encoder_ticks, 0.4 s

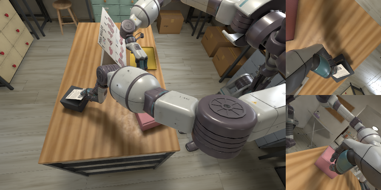R joints 108 73 -99 106 -33 58 81, 582 -256 959, 7 41 -91, -22 90 39, 8, tips 21 43 154, 30 72 155, 6 73 154. L joints 119 6 -113 72 -100 46 42, 912 -190 935, 78 -49 -39, 33 -21 92, 0, tips 22 -48 153, 31 -62 155, 6 -64 155. Torso joints 457. Base. Camera 774 295 1574, -21 -52 -83, -96 29 6
3282,2875,924,3255,1676,2707,2972,8,21,43,154,30,72,155,6,73,154,3402,2121,764,2868,908,2566,2525,0,22,-48,153,31,-62,155,6,-64,155,457,0,0,2048

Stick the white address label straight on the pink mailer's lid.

3282,2876,924,3255,1676,2707,2972,8,21,44,153,30,72,155,6,73,154,3420,2117,788,2853,968,2620,2475,0,24,-65,147,29,-51,150,7,-56,151,457,0,0,2048
